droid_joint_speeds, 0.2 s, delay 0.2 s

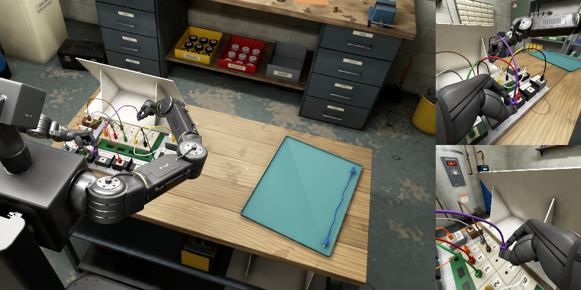R joints 69 28 -78 67 111 -42 5, 611 -14 135, -31 59 -75, 88 47 0, 0, tips 15 30 104, 13 48 105, 5 38 53, -9 36 47, -18 35 43. L joints 74 63 -104 131 44 -22 83, 389 66 134, -22 -63 -74, -94 34 0, 0, tips 14 -30 104, 13 -49 105, 6 -38 52, -9 -36 47, -18 -35 43. Torso joints 799. Base. Camera -373 -599 1214, 65 17 -74, 30 -95 5

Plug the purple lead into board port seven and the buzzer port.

[-0.05, -0.02, 0.02, -0.05, 0.01, 0.00, -0.06, 1.00, -0.008, -0.003, -0.001, 0.000, 0.000, 0.000, 0.000, 0.000, 0.000, 0.000, 0.000, 0.000, 0.000, 0.000, 0.000, -0.02, -0.03, -0.02, -0.09, 0.02, 0.06, -0.05, 1.00, 0.000, 0.000, 0.000, 0.000, 0.000, 0.000, 0.000, 0.000, 0.000, 0.000, 0.000, 0.000, 0.000, 0.000, 0.000, 0.000, 0.000, 0.000, 0.00]
